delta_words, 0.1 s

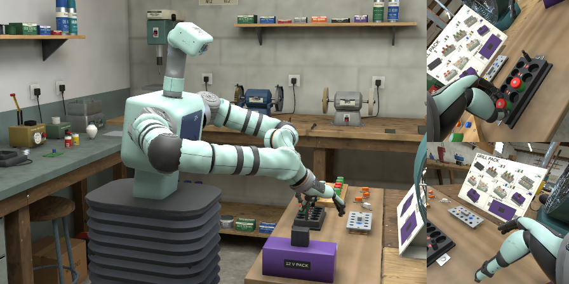R 282 444 1405, 7 86 50, 99 0 -14, 81, tips 13 -10 103, 18 89 104, 3 90 105. L 284 492 1657, 2 100 0, -86 2 50, 20, tips 13 -23 104, 18 -55 105, 3 -57 105. Base. Camera 542, 0 18 98, 100 0 0

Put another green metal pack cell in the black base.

R right 0 L up 3 away 1 close 1t500500500i500501500m500501500 B500500500
